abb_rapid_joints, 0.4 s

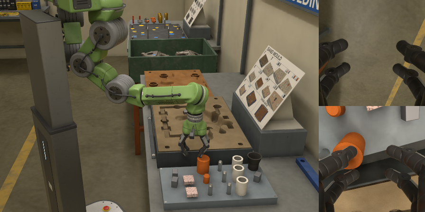R joints 54 -40 85 56 138 125 -53, 288 -470 126, 3 1 -100, -70 71 -1, 37, tips 18 -27 147, 18 27 146, -18 27 146, -18 -27 146. L joints 72 -25 80 58 61 -149 -30, 201 560 196, 0 0 -100, -95 32 0, 63, tips 18 39 147, 18 -39 147, -18 -39 147, -18 39 147. Torso joints 793. Base. Camera -475 -1366 891, 50 75 -43, 83 -56 0
T_ROB_R: MoveAbsJ [54.2,-40.2,84.6,56.5,138.0,125.2,-52.6], vmax, fine, tool0;
T_ROB_R: g_MoveTo 37.3;
T_ROB_R: Set_thumb [18.5,-26.5,146.8];
T_ROB_R: Set_index [18.4,26.8,146.3];
T_ROB_R: Set_middle [-18.4,26.9,146.4];
T_ROB_R: Set_ring [-18.4,-26.6,146.2];
T_ROB_L: MoveAbsJ [71.6,-25.5,80.5,58.2,60.7,-148.6,-29.5], vmax, fine, tool0;
T_ROB_L: g_MoveTo 62.6;
T_ROB_L: Set_thumb [18.4,39.4,146.6];
T_ROB_L: Set_index [18.4,-39.3,146.5];
T_ROB_L: Set_middle [-18.4,-39.3,146.5];
T_ROB_L: Set_ring [-18.4,39.3,146.5];
Set_torso [793.0];
Set_base [0.0,0.0,0.0];

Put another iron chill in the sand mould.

T_ROB_R: MoveAbsJ [62.9,-52.3,83.2,67.5,137.9,122.0,-67.5], vmax, fine, tool0;
T_ROB_R: g_MoveTo 37.4;
T_ROB_R: Set_index [18.4,27.3,145.9];
T_ROB_R: Set_middle [-18.4,26.1,146.6];
T_ROB_R: Set_ring [-18.4,-26.7,146.1];
T_ROB_L: MoveAbsJ [71.6,-25.6,81.2,57.8,61.1,-149.1,-29.1], vmax, fine, tool0;
T_ROB_L: Set_thumb [18.4,38.8,146.6];
T_ROB_L: Set_index [18.4,-39.6,146.5];
T_ROB_L: Set_middle [-18.4,-39.2,146.6];
T_ROB_L: Set_ring [-18.4,39.2,146.6];
Set_torso [790.3];
Set_base [-0.1,0.0,0.0];
